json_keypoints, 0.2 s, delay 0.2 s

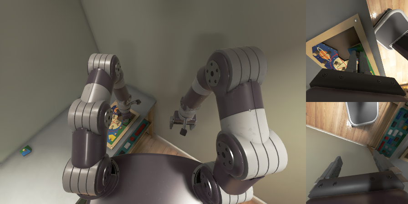R 328 -124 922, 0 0 -100, 0 100 0, 94. L 411 201 803, -5 11 -99, -91 -42 0, 11. Base. Camera 14 4 1605, 56 3 -83, 6 -100 0
{"right": {"points": [327.7, -123.6, 1042.4, 327.5, -180.6, 922.5, 327.5, -66.6, 922.4]}, "left": {"points": [416.8, 188.6, 922.5, 397.0, 195.0, 803.3, 424.7, 207.9, 803.3]}, "base": [0.0, 0.0, 0.000]}

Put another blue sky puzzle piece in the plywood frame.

{"right": {"points": [327.7, -123.3, 1042.4, 327.5, -180.4, 922.4, 327.5, -66.4, 922.4]}, "left": {"points": [417.8, 189.8, 916.9, 402.6, 198.2, 797.7, 420.7, 206.8, 797.7]}}
